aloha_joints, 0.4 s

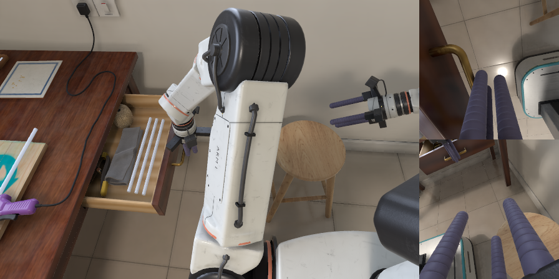R joints 121 54 48 113 -3 -37 -101, 562 -56 762, 7 86 -51, 90 17 41, 59. L joints 146 -7 -28 122 49 -42 138, 471 395 665, 0 0 -100, 1 -100 0, 13. Torso joints 460. Camera -5 210 1460, 55 13 -83, 12 -99 -8
[2.553, -0.130, -0.497, 2.130, 0.857, -0.729, 2.406, 0.11, 2.119, 0.941, 0.831, 1.976, -0.051, -0.654, -1.763, 0.51, 0.460]

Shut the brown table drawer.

[2.532, -0.088, -0.546, 2.095, 0.834, -0.739, 2.377, 0.12, 2.119, 0.941, 0.831, 1.976, -0.051, -0.654, -1.763, 0.51, 0.460]
